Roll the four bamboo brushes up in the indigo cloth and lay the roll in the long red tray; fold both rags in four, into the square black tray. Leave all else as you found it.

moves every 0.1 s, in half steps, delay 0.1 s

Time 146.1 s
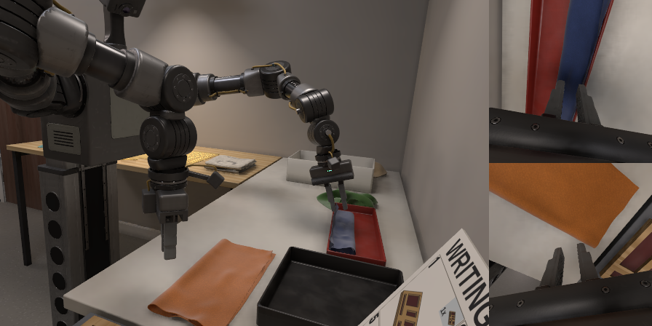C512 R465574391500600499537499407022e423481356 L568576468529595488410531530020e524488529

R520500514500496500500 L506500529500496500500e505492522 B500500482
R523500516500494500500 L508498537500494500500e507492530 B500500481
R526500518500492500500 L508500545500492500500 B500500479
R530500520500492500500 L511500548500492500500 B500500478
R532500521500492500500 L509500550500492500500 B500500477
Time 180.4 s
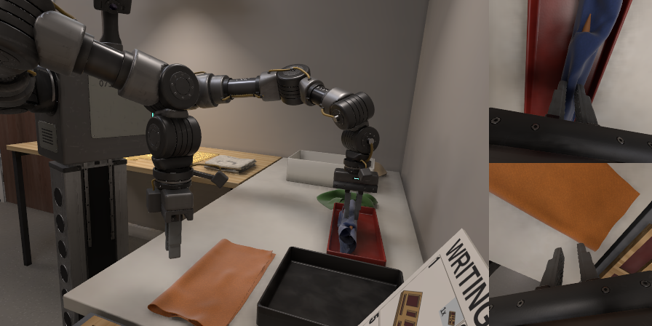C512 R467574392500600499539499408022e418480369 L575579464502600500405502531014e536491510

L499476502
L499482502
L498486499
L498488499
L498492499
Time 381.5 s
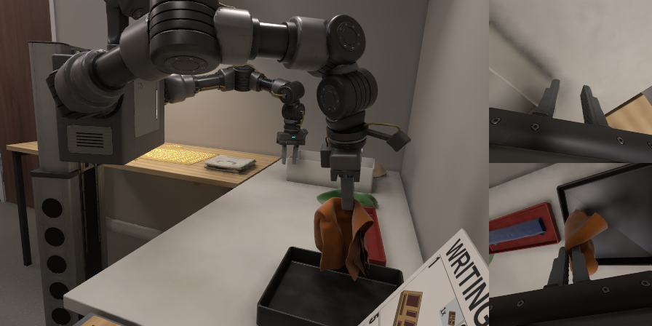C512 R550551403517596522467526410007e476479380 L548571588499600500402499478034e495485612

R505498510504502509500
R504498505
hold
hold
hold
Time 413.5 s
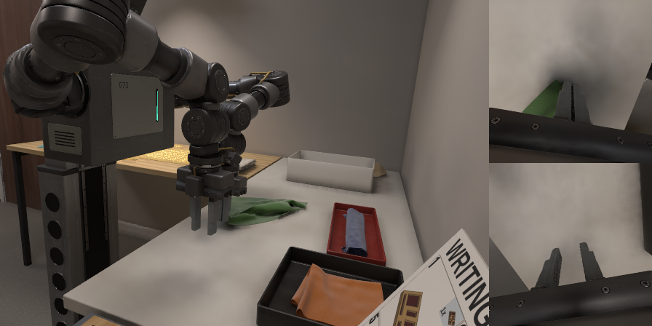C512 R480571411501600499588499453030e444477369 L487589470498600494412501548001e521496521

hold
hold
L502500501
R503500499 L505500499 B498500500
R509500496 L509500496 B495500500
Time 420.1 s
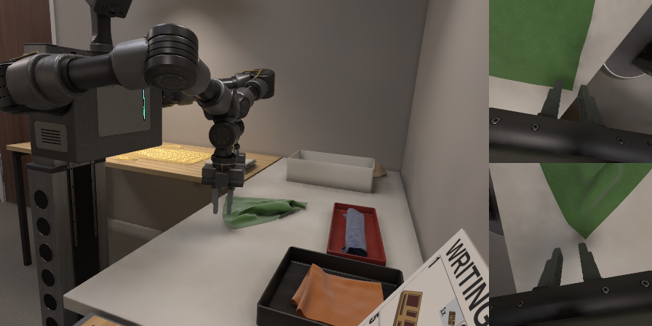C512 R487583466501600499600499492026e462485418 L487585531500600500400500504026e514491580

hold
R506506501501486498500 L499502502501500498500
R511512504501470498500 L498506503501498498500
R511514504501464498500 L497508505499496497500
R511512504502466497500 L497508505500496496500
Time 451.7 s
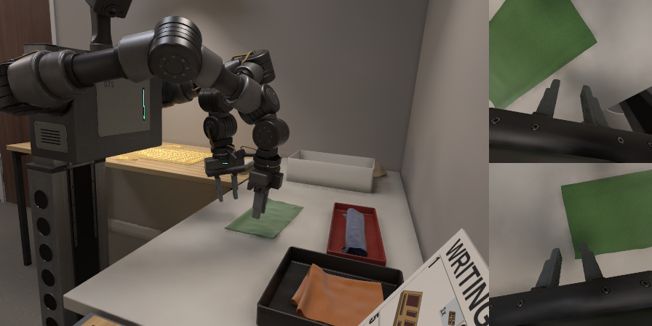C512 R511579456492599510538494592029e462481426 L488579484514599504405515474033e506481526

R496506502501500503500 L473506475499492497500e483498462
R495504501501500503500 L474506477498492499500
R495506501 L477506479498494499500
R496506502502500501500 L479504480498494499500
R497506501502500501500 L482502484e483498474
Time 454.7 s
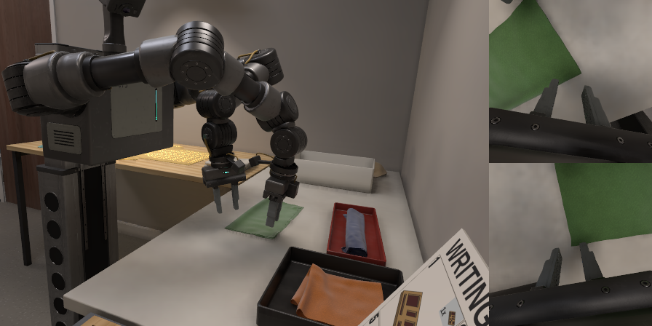C512 R520583453490599511538494592029e474484421 L490583470513599503407514466037e512482510

R497524510498504499500 L502526489499498509500
R498524511 L502526489499500509500
R498524508e504526500 L501524491500500507500
R500526504e505532496 L499524495500500504503
R499528502 L498526496
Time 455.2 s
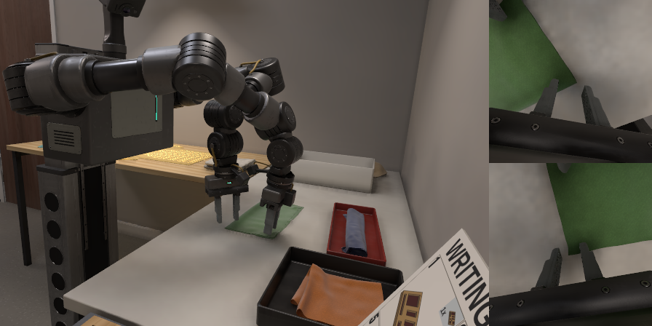C512 R519590455491599510540494591029e475490421 L490589468506600503407507465037e513489510

R500526500 L498526499
R499522502 L500522500498500499495
L499512502
R499504502
hold
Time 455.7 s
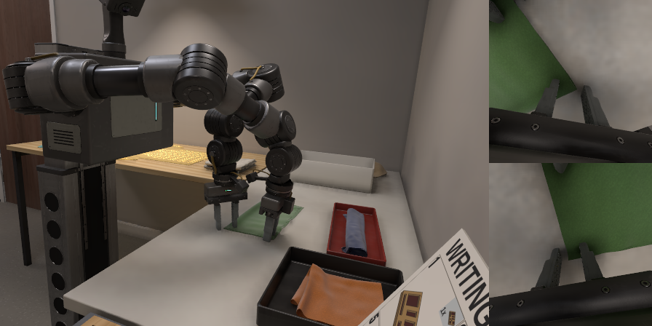C512 R519593456491599510540494591029e476493422 L490593468506600502407507465035e514492510

R500504500500500500497 L503504502503500499496
R501504503
R502504504501500498493 L508504502502500497495
R501504505503502499500 L510502503
R502504504502502501497 L510502503500500496494
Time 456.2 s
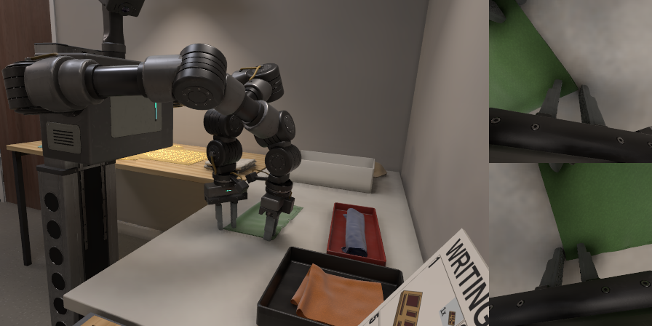C512 R519593456493599512541492591022e475493421 L490593468507600503407508465028e513492509

R502504504502500501500 L510504503500500496500
R502504504503500499496 L508504502503500495495
R502504504 L510504503503498495500
R502504504504500498495 L510502503502498492495
R504504505505500499500 L512502503502500492500
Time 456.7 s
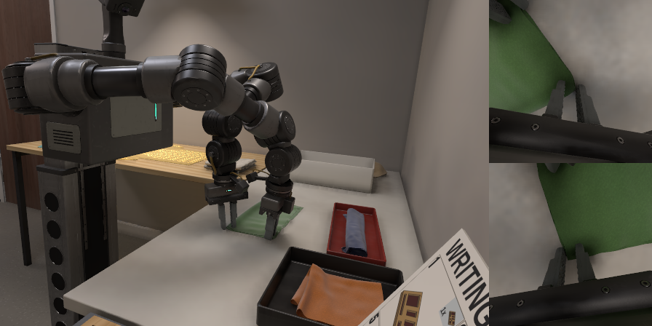C512 R520593457494599514541490591014e475494420 L492593468511599505407512465014e513492508

R502504504505500499495 L508502502503500490496
R503504507505502499500 L508504502504500489500
R501504505505502499497 L506504501506500487497
R501504505 L508504502506500487500
L506504501503500490500
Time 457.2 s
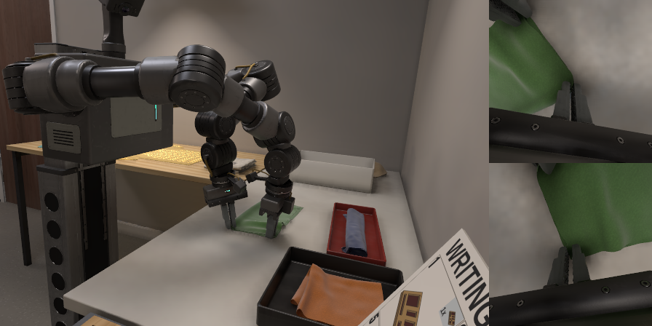C512 R520593458495598518541486590008e475495418 L493593469521597508409522465005e509491503

L506504501
L506504501501500498495
L506504501501500498500
hold
hold
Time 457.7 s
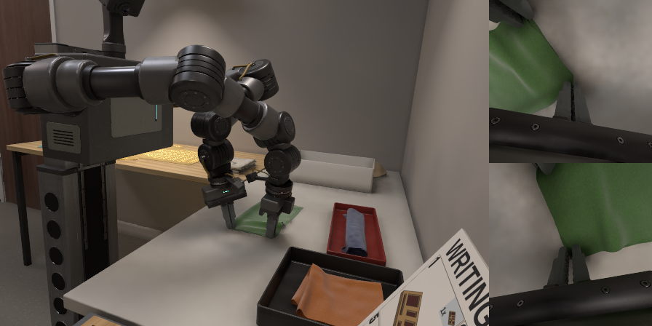C512 R520593458495598518541485590008e475495418 L493593469523597509409525466002e508491501

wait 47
R502502501 L504502500
R502500501 L504500500
R502498501
L500498500
R501494498 L500492500
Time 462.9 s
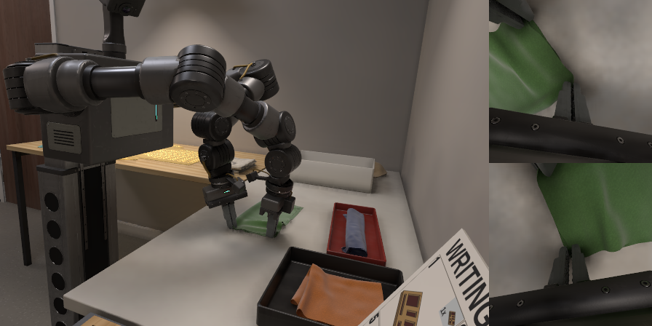C512 R521593459495598518541486590006e475494418 L494593469523597509409525466002e508491501

R501486498 L499486502
R500482500500500500495 L499482502
R500484500 L499482502
R500490500 L500488500
R500494500
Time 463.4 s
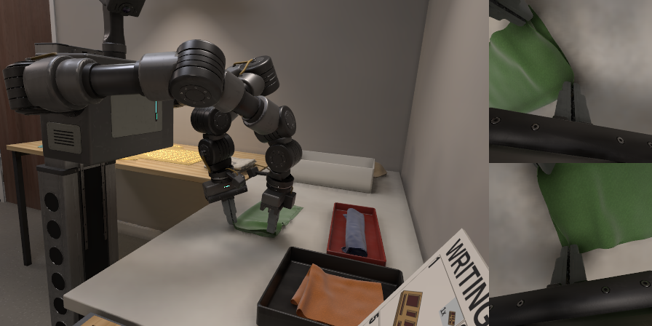C512 R521589459495598518541486590002e475492417 L494589469523597509409525466002e508488502

hold
hold
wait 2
R500506500499500497500
R498510499497500493500
R498512499498500492500
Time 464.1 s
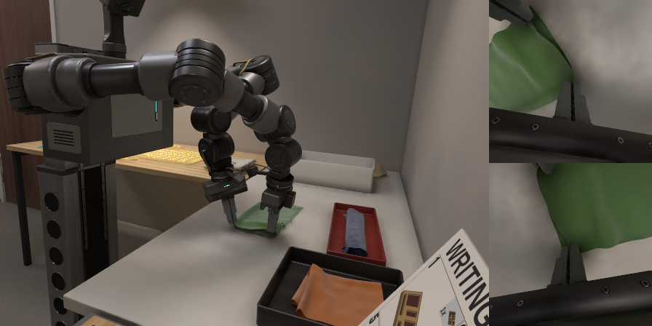C512 R521590458497598517541486590002e474492417 L494589469523597509409525466002e508488502

R498510499497500493514
R498506496493500496509
R495502492487498499520
R494502491486498501500
R495498492487500499521
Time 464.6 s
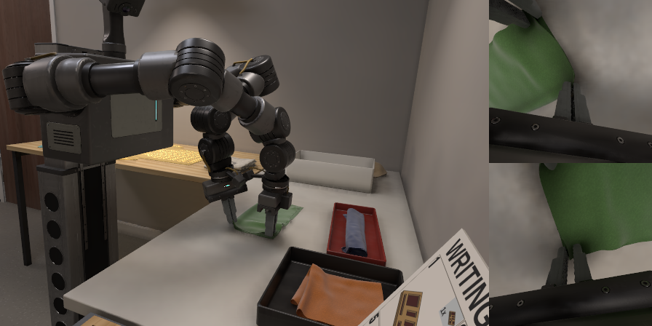C512 R520591457499600510540491591020e475491419 L494589469523597509409525466002e508488502

R497496498490500497500
R500496504494500494500
R500498507
hold
R500506500
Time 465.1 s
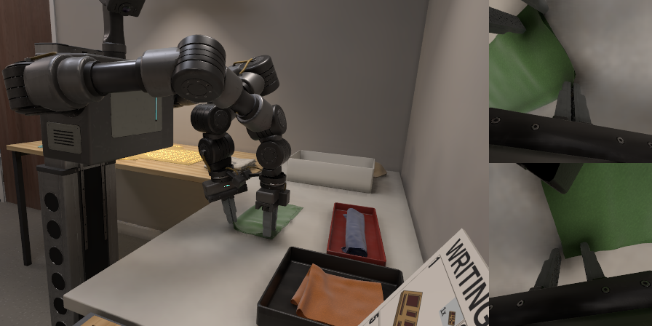C512 R520591458502600505540494592032e475490420 L494589469523597509409525466002e508488502

R500514500
R500518500
R500516500
R500510500
R498506499498500499500
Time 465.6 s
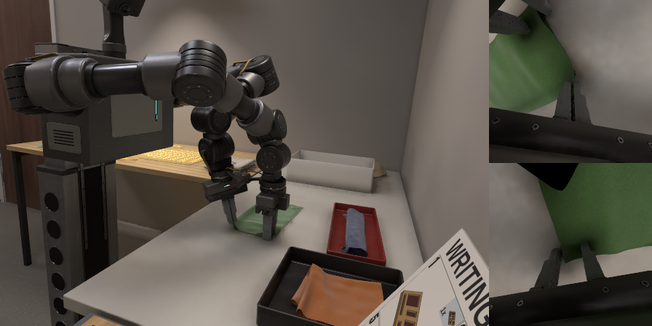C512 R520594458503600505540494592032e475492421 L494589469523597509409525466002e508488502

L500500500
R500506500500500500497
hold
R501506503500500500493
R501506503
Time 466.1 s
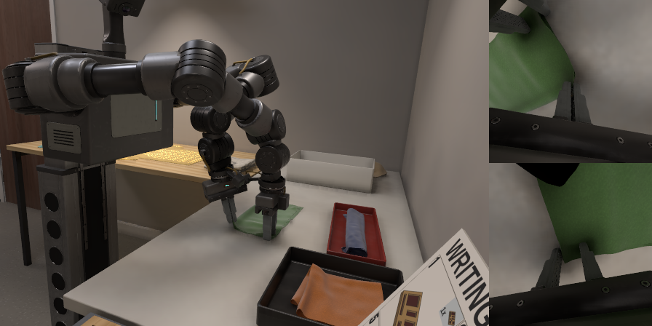C512 R520594458504600505540494592025e475492420 L494589469523597509409525466002e508488502

R502506504502500501497
R502506504
R500506504502500501496
R500506504
R500506504502500501496
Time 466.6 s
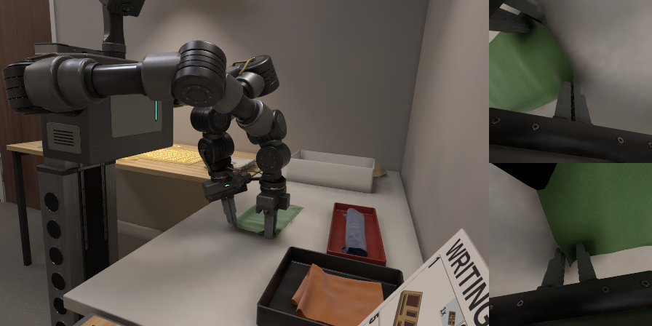C512 R520594459504600507540492591018e475492420 L494589469523597509409525466002e508488502

R500506504503500499500
R501506503503500499496
R501506503503498499500
R500506504503498499497
R501504505505500499500
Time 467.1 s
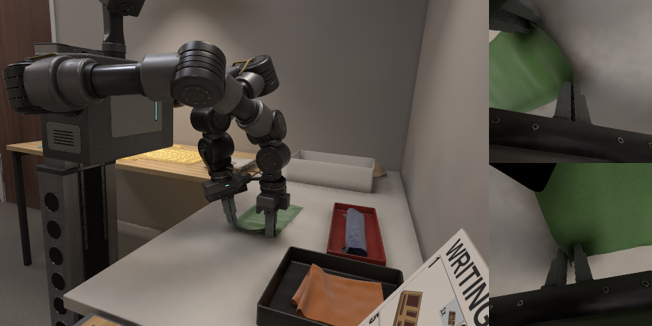C512 R521594460505599509539490592010e475492419 L494589469523597509409525466002e508488502

R501504505505500499500
R501504503504500498497
hold
hold
hold
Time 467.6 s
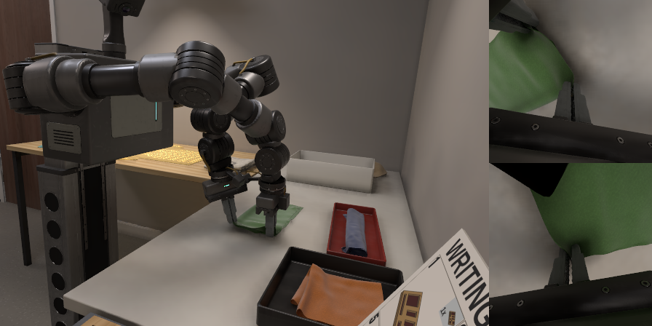C512 R521593460506599512539487591006e475493417 L494589469523597509409525466002e508488502

hold
R501506503
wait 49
R500504500
R500502500
R500500500
hold
R500500500
R500494500
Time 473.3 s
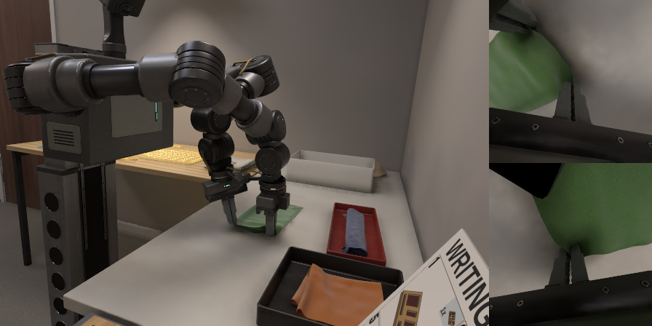C512 R521593460506599512539487591005e475493417 L494589469523597509409525466002e508488502

R500486500
R500480500500500500495
R500480500
R500486500
hold
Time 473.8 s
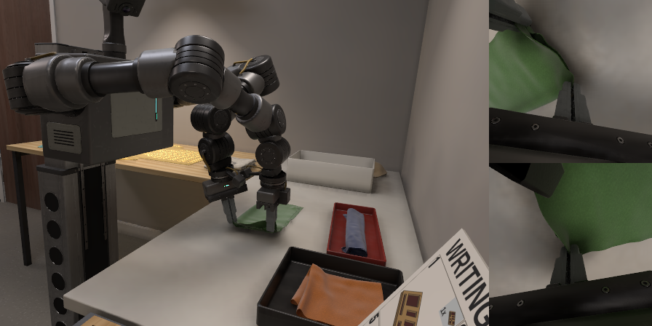C512 R521589460506599512539487591002e474490417 L494589469523597509409525466002e508488502

hold
hold
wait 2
R501490503500502500500 L502488504498500499500e498484503
R501478503499504502500 L503478507498502499500
R501468505499504502500 L504468512498502499500
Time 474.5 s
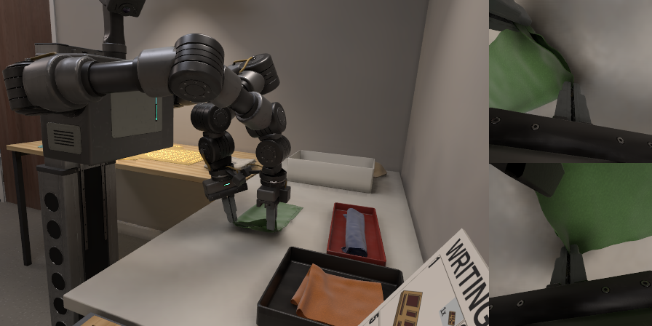C512 R521587461506599512540487591002e474489417 L494587470524597508409525466002e508485503

R501464505498506499500 L503464514498502499500
R502462504498506499500 L507462516497504498500
R502460504499506502500 L507460516497504498500e500452523
R503456507499506502500 L507458516497504498500e492438521
R501456505497508501500 L506456518497504498500e494444525
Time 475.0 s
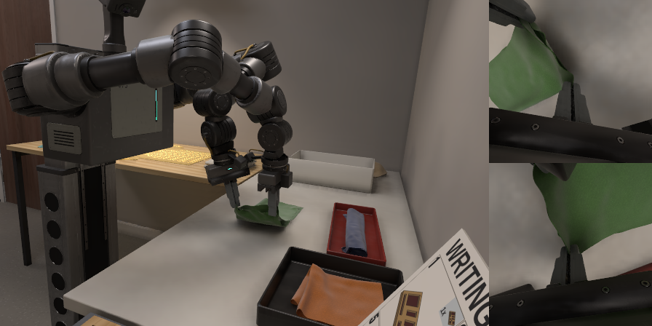C512 R522577462506599510545488589002e473482419 L496577474525597505409526468002e508474509

R501456505498510499500 L506456518497504498500e500454531
R501460505500510500500 L507458516497506498500e504460535
R501462503500510500500 L509460517497508498500e505462538
R499464502498512499500 L510462518497508498500
R499462502498514499500 L509460520495510497500
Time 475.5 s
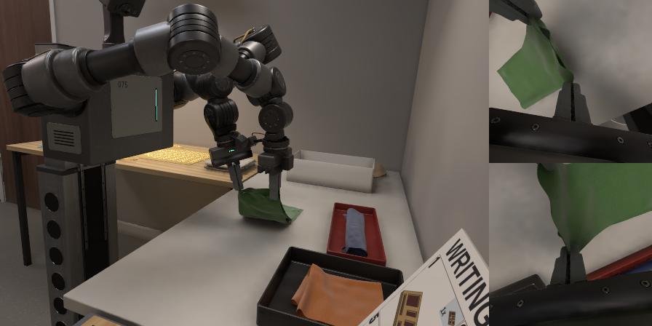C512 R522566463507599508553489584002e471475419 L498566478527596500407526473002e509463518

R501460503499518497500 L510458522496512495500
R498462503499520497500 L512458523496514495500
R497460505500522496500 L513458524496518495500
R497460505499522495500 L514460523494518494500
R497462505499522495500 L514462520494518494500
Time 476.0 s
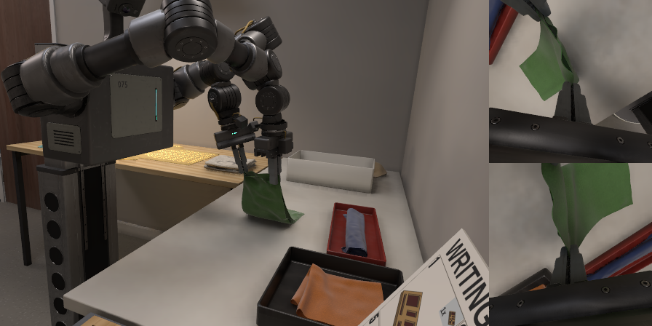C512 R522556464512599506567487573002e469469419 L501554484531595491406529485002e510455531

R495462504500524496500 L513460517497518493500
R493462503500524496500 L511458516497520493500
R495462501500522496500 L511460513497518493500
R496462502500522496500 L510460511497518493500e491474546
R495462501500522496500 L510460506497516493500
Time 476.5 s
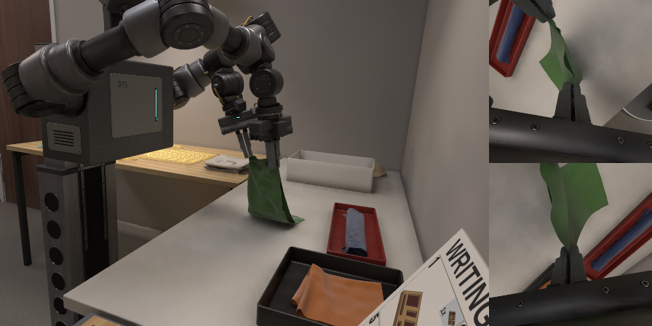C512 R521546464518598503580484558002e466464419 L504544488534592482406534500002e509449544

R494462499501522494500 L507460504497516493500
R493462496501520494500 L506462501499516495500
R494462494501520494500 L509462501499518495500
R494464494502520492500e480466495 L512462500499518495500
R492466490504520493500e474458493 L512462500497516493500
